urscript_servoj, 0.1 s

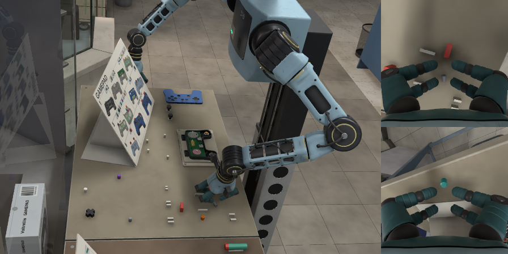R joints 60 64 -106 81 99 -38 -151, 424 -363 16, 9 23 -97, -94 33 0, 22, tips 19 -19 109, 19 19 109, -19 19 109, -19 -19 109. L joints -56 31 8 124 44 -60 19, 176 268 17, 8 -30 -95, -97 -26 1, 20, tips 19 18 109, 19 -18 109, -19 -18 109, -19 18 109. Torso joints 892. Base. Camera 520 1326 1069, -18 -79 -58, -98 13 12
servoj([1.0528, 1.1128, -1.8430, 1.4072, 1.7208, -0.6631, -2.6403]) # right
rq_move(205) # right
set_thumb([0.019, -0.019, 0.109]) # right
set_index([0.019, 0.019, 0.109]) # right
set_middle([-0.019, 0.019, 0.109]) # right
set_ring([-0.019, -0.019, 0.109]) # right
servoj([-0.9837, 0.5396, 0.1319, 2.1637, 0.7671, -1.0521, 0.3283]) # left
rq_move(209) # left
set_thumb([0.019, 0.018, 0.109]) # left
set_index([0.019, -0.018, 0.109]) # left
set_middle([-0.019, -0.018, 0.109]) # left
set_ring([-0.019, 0.018, 0.109]) # left
set_torso([0.892])
set_base([0.000, 0.000, 0.0000])

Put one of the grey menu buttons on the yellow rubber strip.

rq_move(204) # right
set_index([0.019, 0.020, 0.109]) # right
set_ring([-0.019, -0.019, 0.110]) # right
servoj([-1.0042, 0.5703, 0.1711, 2.0903, 1.0012, -0.9684, 0.1461]) # left
rq_move(208) # left
set_index([0.019, -0.019, 0.109]) # left
set_ring([-0.019, 0.019, 0.109]) # left
